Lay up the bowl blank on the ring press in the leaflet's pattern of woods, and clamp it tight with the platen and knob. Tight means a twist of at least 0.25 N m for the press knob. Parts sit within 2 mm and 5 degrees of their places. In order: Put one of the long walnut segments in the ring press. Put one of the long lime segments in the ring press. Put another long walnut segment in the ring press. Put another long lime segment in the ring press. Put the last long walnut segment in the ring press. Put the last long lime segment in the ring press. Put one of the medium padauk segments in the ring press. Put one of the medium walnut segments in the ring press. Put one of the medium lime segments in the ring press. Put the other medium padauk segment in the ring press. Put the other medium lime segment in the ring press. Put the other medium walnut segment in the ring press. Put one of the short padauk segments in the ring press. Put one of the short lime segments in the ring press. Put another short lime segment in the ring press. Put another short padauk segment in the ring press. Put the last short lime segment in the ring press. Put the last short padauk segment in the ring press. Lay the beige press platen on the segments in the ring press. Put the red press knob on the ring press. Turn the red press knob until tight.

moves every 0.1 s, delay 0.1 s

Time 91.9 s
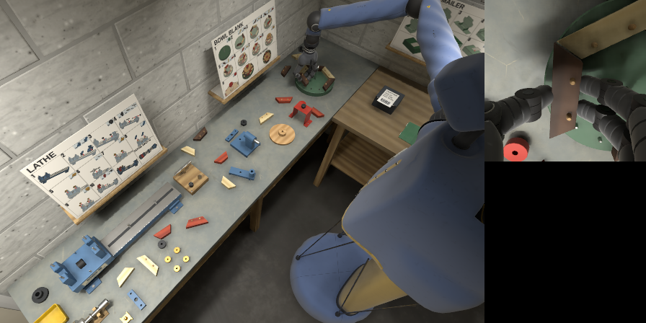C558 R589795579500600499591500541023t500476676i515523677m485522678e682665541

hold
hold
hold
R501500499
R501502498
R501503498
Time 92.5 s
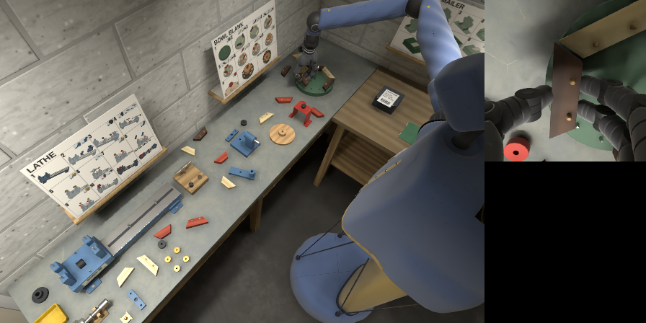C558 R589795579500600499591500541023t500476676i515523677m485522678e682665541

R501503499
R501503499
R501503499e498511502
R500503498e499514502
R500503498e499514502
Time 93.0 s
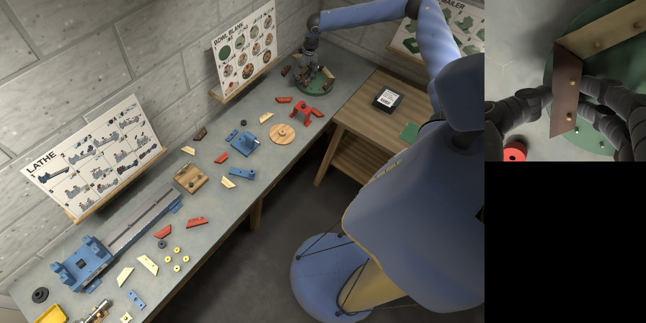C558 R590798579500600499591500541023t500476676i515523677m485522678e682668542

R500502498
R500502498
R500503498
R500503498
R500502498
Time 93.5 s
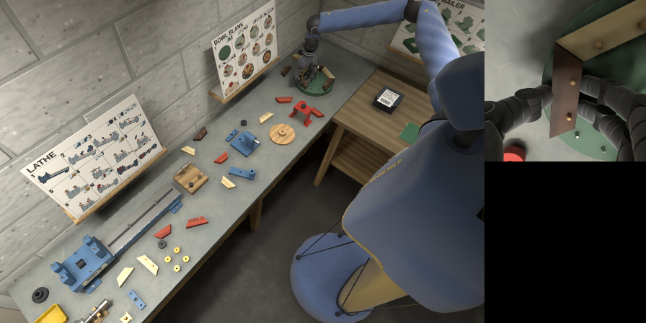C558 R589800579500600499591500541023t500476676i515523677m485522678e683671542

R500501498
R500502498
hold
hold
R500500498
R500499498499500500500t500518493i500484494m500484494
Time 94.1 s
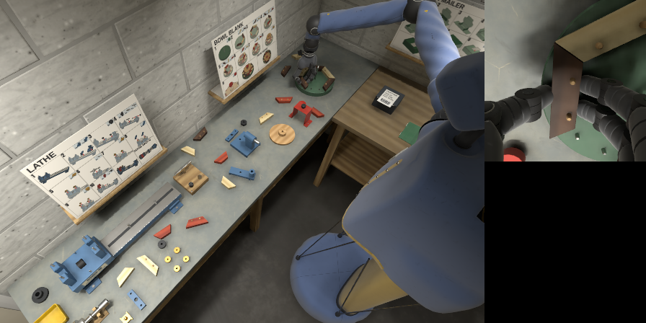C558 R589801579500600499591500541023t500476676i515523677m485522677e682671542

Rt500506498i500494498m500494498
R500498498t500499500i500501500m500501500
Rt500498500i500502500m500502500
Rt500497500i500503500m500503500
Rt500497500i500504500m500504500
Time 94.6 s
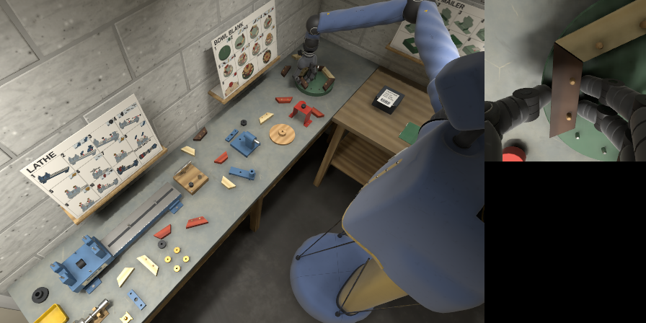C558 R589801579500600499591500541029t500473676i515525677m485525678e682671542

Rt500494500i500506500m500507500
Ri500507500
Ri500506501m500505500
Ri500505501
hold
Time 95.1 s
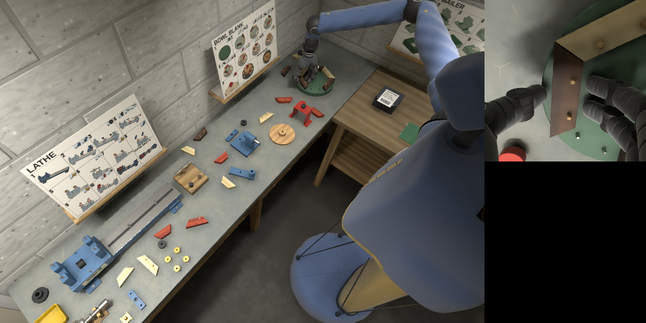C558 R589801579500600499591500541043t500467676i515533678m485532678e682671542

Rm500499500
Ri500502501
Ri500501501
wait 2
R500496499i500501501
R500490499i500500501e497493500
R500482498i500499500e497485500
R500476498i500498499e498482500
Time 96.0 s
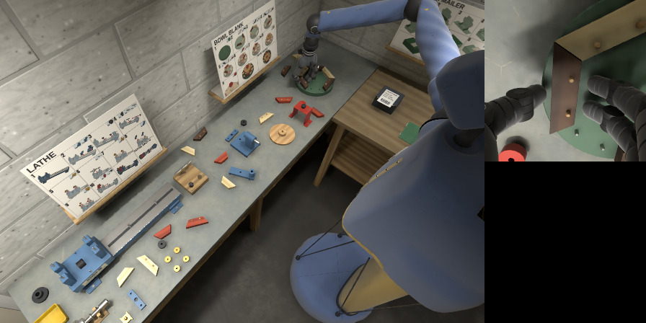C558 R589797579500600499591500541042t500467676i515533679m485531678e682667542

R500475498e498483500
R500479498e497485501
R500479499e497484501
R500477499e497481501
R500476498e497480500
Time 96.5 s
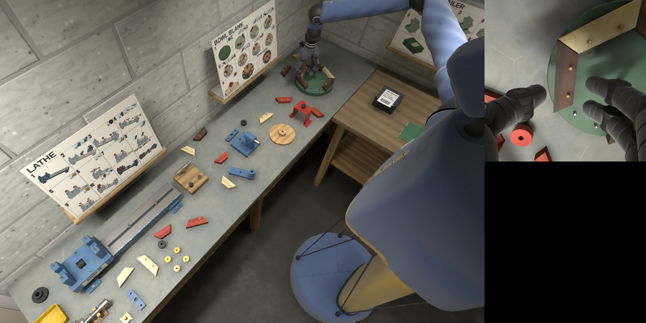C558 R589785579500600498591501541041t500467676i515532678m485531678e683656542

R500479498e497483500
R500483498e497488501
R500481499e497485501
R500477499e497481501
R500476498e497480500
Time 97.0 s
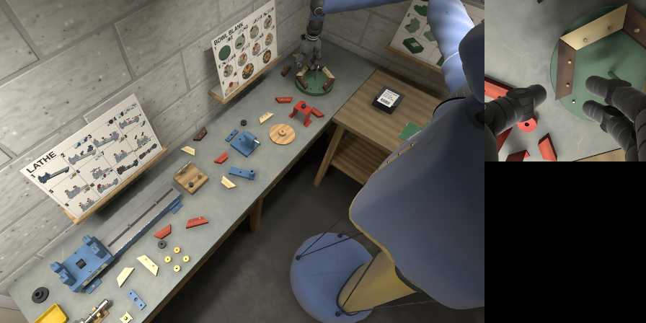C558 R589775579500600498591501541041t500467676i515532678m485531678e683647542

R500479498e497484500
R500483498e497489501
R500482498e497486501
R500482499e496483501
R501488498e495489501
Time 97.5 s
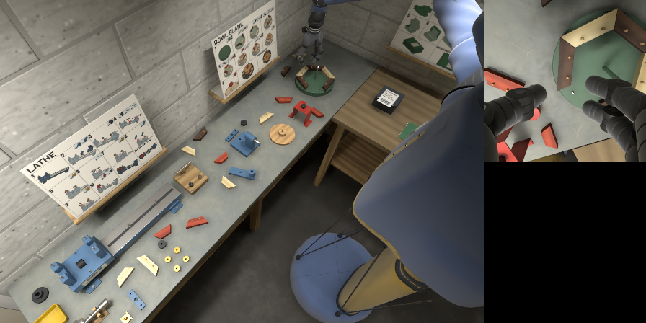C558 R589764579500600498591501541041t500467676i515532678m485531678e682635542

R500493498
hold
R500498499
hold
hold
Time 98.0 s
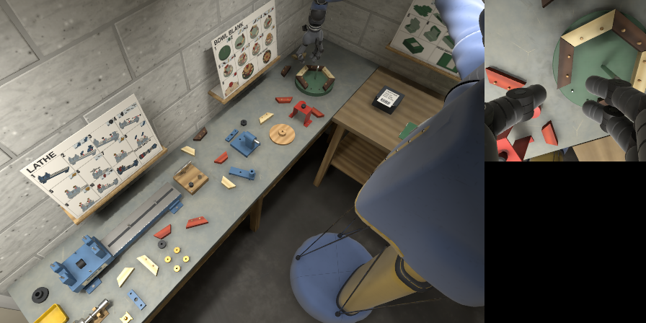C558 R589763579500600498591501541041t500467676i515532678m485531678e682633542

R498497496501501500500
R496497492501504500500m500501500
R493498488500507500500
R490498484500510500500t500499500i500501500
R487498480500513500500
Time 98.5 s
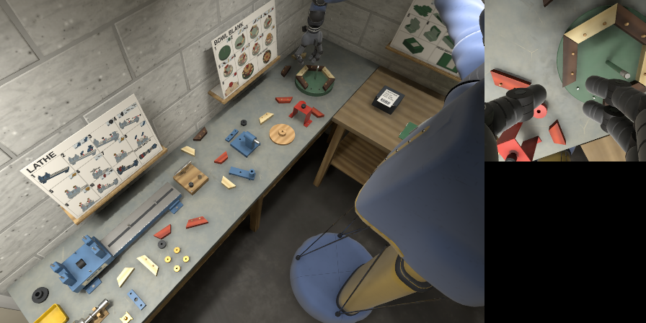C558 R587763575500600499595500532042t500467676i515532678m485532678e681634542

R485498477500515500500
R484499475500517500500
R482499474500518500500t500499500i500501500m500501500
R482499473500519500500
R481499473500519500500t500499500m500501500e484505500
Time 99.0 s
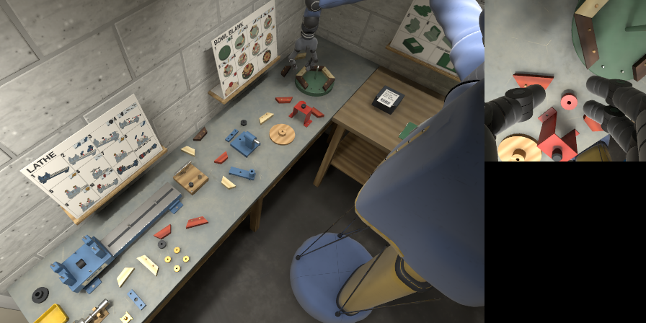C558 R578763564500600499600500503044t500466676i515533678m485532678e678636542

R482499473500518500500e484504500
R481498473500518500500t500499500i500501500m500501500e485506500
R482499474500519500500e485507500
R482499473500519500500i500501500m500501500
R481498474500519500500t500499500
